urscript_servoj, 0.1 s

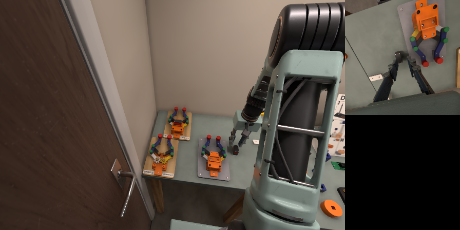R joints 3 39 -10 110 13 33 -22, 485 -90 875, 0 1 -100, 0 100 1, 32. Torso joints 400. Base. Camera -1 146 1537, 68 10 -73, 14 -99 0
servoj([0.0523, 0.6837, -0.1829, 1.9124, 0.2285, 0.5685, -0.3894])
rq_move(196)
set_torso([0.400])
set_base([0.000, 0.000, 0.0000])

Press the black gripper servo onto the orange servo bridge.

servoj([0.0775, 0.7190, -0.1775, 1.9233, 0.2341, 0.5183, -0.4081])
rq_move(191)
set_base([0.000, 0.000, 0.0001])
